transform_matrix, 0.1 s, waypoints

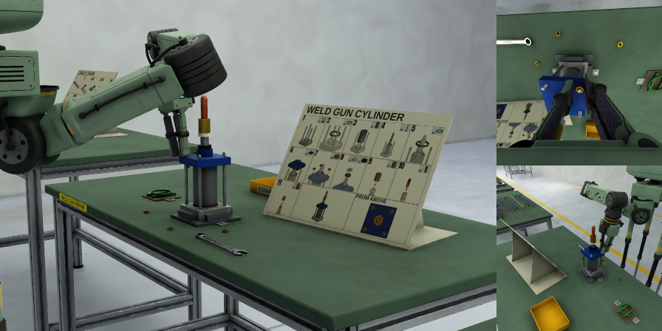R 623 99 171, 10 -11 -99, 3 99 -11, 19. Base. Camera -196 -1355 408, 56 81 -17, 82 -57 0
matrix: -0.994 0.026 0.103 0.623 0.015 0.994 -0.107 0.099 -0.106 -0.105 -0.989 0.171; gripper: 0.019
base: 0.000 0.000 0.000

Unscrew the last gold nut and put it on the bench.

matrix: -0.942 0.318 0.103 0.625 0.308 0.946 -0.104 0.100 -0.131 -0.066 -0.989 0.170
